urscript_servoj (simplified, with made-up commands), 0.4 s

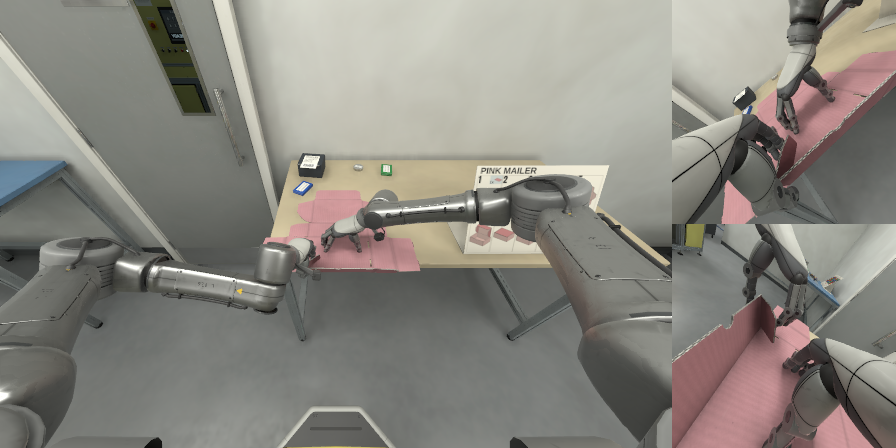R joints 73 40 -92 94 94 -30 -22, 630 -23 16, 1 2 -100, 13 99 2, 102, tips 9 -7 134, 25 109 136, 6 113 134, -11 113 131. L joints 54 48 -88 128 10 -77 94, 536 90 50, 9 -2 -100, -98 18 -9, 48, tips 14 -21 133, 25 -84 135, 7 -86 135, -11 -87 131. Torso joints 817. Base. Head 0 45. Camera 136 1 638, 71 0 -71, 0 -100 0
right: servoj([1.2714, 0.7015, -1.5977, 1.6339, 1.6365, -0.5229, -0.3921])
right: rq_move(4)
right: set_thumb([0.009, -0.007, 0.134])
right: set_index([0.025, 0.109, 0.136])
right: set_middle([0.006, 0.113, 0.134])
right: set_ring([-0.011, 0.113, 0.131])
left: servoj([0.9355, 0.8461, -1.5396, 2.2290, 0.1795, -1.3461, 1.6394])
left: rq_move(138)
left: set_thumb([0.014, -0.021, 0.133])
left: set_index([0.025, -0.084, 0.135])
left: set_middle([0.007, -0.086, 0.135])
left: set_ring([-0.011, -0.087, 0.131])
set_torso([0.817])
set_base([0.000, 0.000, 0.0000])
set_head([-0.0002, 0.7843])

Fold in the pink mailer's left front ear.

right: servoj([1.2714, 0.6930, -1.6051, 1.6214, 1.6404, -0.5365, -0.3925])
right: rq_move(1)
right: set_thumb([0.008, -0.008, 0.133])
right: set_index([0.025, 0.111, 0.135])
right: set_middle([0.006, 0.112, 0.135])
right: set_ring([-0.011, 0.114, 0.131])
left: servoj([0.9515, 0.8266, -1.5393, 2.2131, 0.1955, -1.3488, 1.6394])
left: rq_move(148)
left: set_thumb([0.014, -0.023, 0.134])
left: set_index([0.025, -0.085, 0.136])
left: set_middle([0.007, -0.079, 0.135])
left: set_ring([-0.011, -0.081, 0.131])
set_torso([0.815])
set_base([0.000, 0.000, 0.0003])
